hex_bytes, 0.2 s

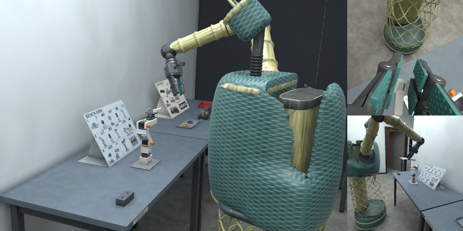R 38 370 1945, 25 83 -49, -89 -1 -46, 19. Base. Camera 764, 1 25 97, 100 -3 0

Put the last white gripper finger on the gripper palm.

74C8C378970A806994FFF800800800
